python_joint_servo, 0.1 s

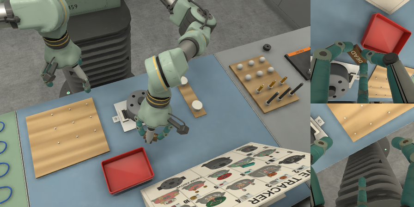R joints 114 34 -97 125 -102 102 29, 375 -118 149, 0 0 -100, -88 -48 0, 116, tips 0 -66 147, 57 33 147, -57 33 147. L joints 86 15 -70 73 -141 112 -18, 631 41 108, 21 -16 -96, 77 -58 27, 26, tips 0 7 145, 27 -12 148, -26 -11 148. Torso joints 254. Base. Camera 845 -93 721, -44 27 -86, 40 91 8
right.servo_j([1.982, 0.587, -1.689, 2.180, -1.786, 1.777, 0.501])
right.gripper.move(0.116)
right.move_thumb(0.000, -0.066, 0.147)
right.move_index(0.057, 0.033, 0.147)
right.move_middle(-0.057, 0.033, 0.147)
left.servo_j([1.504, 0.259, -1.230, 1.269, -2.464, 1.954, -0.319])
left.gripper.move(0.026)
left.move_thumb(0.000, 0.007, 0.145)
left.move_index(0.027, -0.012, 0.148)
left.move_middle(-0.026, -0.011, 0.148)
torso.move(0.254)
base.move(0.000, 0.000, 0.000)

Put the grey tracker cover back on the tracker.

right.servo_j([1.988, 0.586, -1.689, 2.178, -1.780, 1.778, 0.498])
right.move_thumb(0.000, -0.067, 0.147)
right.move_index(0.057, 0.032, 0.147)
right.move_middle(-0.058, 0.033, 0.147)
left.servo_j([1.546, 0.079, -1.309, 1.074, -2.521, 1.864, 0.090])
left.gripper.move(0.011)
left.move_thumb(0.001, 0.004, 0.144)
left.move_index(0.006, -0.008, 0.140)
left.move_middle(-0.005, -0.006, 0.140)
torso.move(0.252)
